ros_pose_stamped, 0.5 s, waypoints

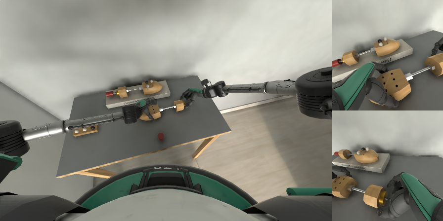R 520 -107 829, -34 62 -71, 93 31 -18, 42, tips 18 5 124, 15 81 125, 7 43 72, -10 40 62, -21 39 58. L 452 93 827, 11 -35 -93, -95 -30 0, 77, tips 14 1 126, 24 -90 126, 7 -91 125, -11 -43 56, -22 -42 51. Base. Head 0 54. Camera 87 0 1392, 55 0 -83, 0 -100 0
right_pose: {position: {x: 0.5196, y: -0.1067, z: 0.8288}, orientation: {x: -0.568, y: -0.729, z: -0.151, w: 0.351}}
right_gripper: {position: 0.0417}
right_thumb: {thumb_x: 0.0180, thumb_y: 0.0051, thumb_z: 0.1240}
right_index: {index_x: 0.0150, index_y: 0.0810, index_z: 0.1254}
right_middle: {middle_x: 0.0065, middle_y: 0.0427, middle_z: 0.0721}
right_ring: {ring_x: -0.0098, ring_y: 0.0401, ring_z: 0.0621}
right_little: {little_x: -0.0214, little_y: 0.0395, little_z: 0.0579}
left_pose: {position: {x: 0.4517, y: 0.0934, z: 0.8272}, orientation: {x: 0.792, y: -0.581, z: 0.151, w: 0.112}}
left_gripper: {position: 0.0768}
left_thumb: {thumb_x: 0.0141, thumb_y: 0.0013, thumb_z: 0.1256}
left_index: {index_x: 0.0238, index_y: -0.0897, index_z: 0.1259}
left_middle: {middle_x: 0.0067, middle_y: -0.0913, middle_z: 0.1254}
left_ring: {ring_x: -0.0105, ring_y: -0.0434, ring_z: 0.0555}
left_little: {little_x: -0.0222, little_y: -0.0421, little_z: 0.0506}
base: {forward: 0.0000, left: 0.0000, turn_left: 0.000}
head: {pan: 0.002, tilt: 0.951}

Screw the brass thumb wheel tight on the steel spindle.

right_pose: {position: {x: 0.5198, y: -0.1059, z: 0.8299}, orientation: {x: -0.499, y: -0.771, z: -0.318, w: 0.234}}
right_gripper: {position: 0.0358}
right_thumb: {thumb_x: 0.0150, thumb_y: 0.0120, thumb_z: 0.1247}
right_index: {index_x: 0.0150, index_y: 0.0815, index_z: 0.1254}
right_middle: {middle_x: 0.0065, middle_y: 0.0433, middle_z: 0.0736}
right_ring: {ring_x: -0.0098, ring_y: 0.0400, ring_z: 0.0655}
right_little: {little_x: -0.0210, little_y: 0.0396, little_z: 0.0585}
left_pose: {position: {x: 0.4523, y: 0.0950, z: 0.8233}, orientation: {x: 0.796, y: -0.576, z: 0.148, w: 0.112}}
left_gripper: {position: 0.0618}
left_thumb: {thumb_x: 0.0192, thumb_y: -0.0407, thumb_z: 0.1236}
left_index: {index_x: 0.0221, index_y: -0.0679, index_z: 0.1248}
left_middle: {middle_x: 0.0058, middle_y: -0.0722, middle_z: 0.1225}
left_ring: {ring_x: -0.0107, ring_y: -0.0437, ring_z: 0.0554}
left_little: {little_x: -0.0214, little_y: -0.0413, little_z: 0.0514}
